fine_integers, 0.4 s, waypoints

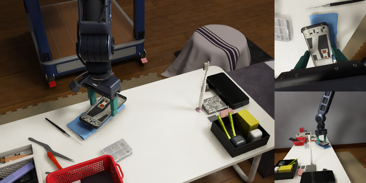R 897 -141 49, 0 0 -100, -84 -55 0, 73. Camera 1554 -300 716, -68 28 -67, 39 92 -1
89701,-14108,4942,-27597,14948,-15,7254

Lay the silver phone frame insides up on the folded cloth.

88386,-16331,2011,-26773,16373,-26,5997
